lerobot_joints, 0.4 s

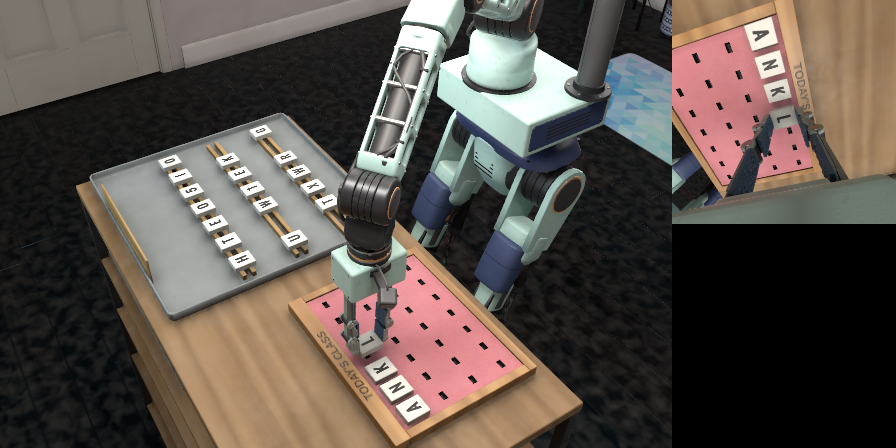R joints -29 56 4 72 -4 53 -56, 555 324 69, 0 0 -100, 100 0 0, 41. Torso joints 405. Base. Camera 976 943 957, -38 -65 -66, -85 52 -1
{"j1.pos": -29.1, "j2.pos": 55.9, "j3.pos": 4.4, "j4.pos": 71.5, "j5.pos": -4.4, "j6.pos": 52.6, "j7.pos": -55.7, "grip.pos": 29, "t1.pos": 405.3, "forward.pos": 0.0, "left.pos": 0.0, "turn_left.pos": 0.0}

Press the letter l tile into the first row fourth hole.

{"j1.pos": -29.1, "j2.pos": 57.7, "j3.pos": 4.3, "j4.pos": 71.7, "j5.pos": -4.6, "j6.pos": 50.6, "j7.pos": -55.7, "grip.pos": 22, "t1.pos": 405.3, "forward.pos": -0.2, "left.pos": 0.0, "turn_left.pos": 0.0}
